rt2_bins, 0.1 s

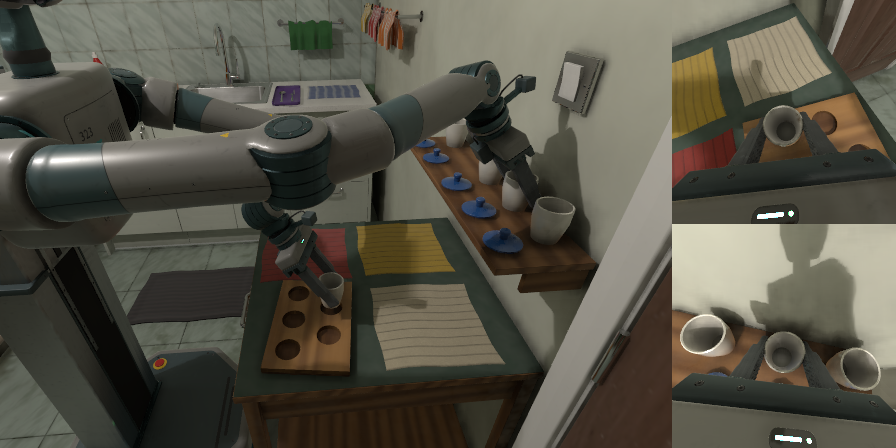R 946 -92 1084, 59 5 -81, 9 -100 0, 60. L 563 -76 832, 57 -16 -81, -26 -96 0, 60. Base. Camera 525 -715 1437, 6 84 -54, 100 -8 -2

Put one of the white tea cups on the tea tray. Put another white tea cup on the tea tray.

0 128 128 128 128 128 128 144 128 128 126 128 128 128 144 128 128 128
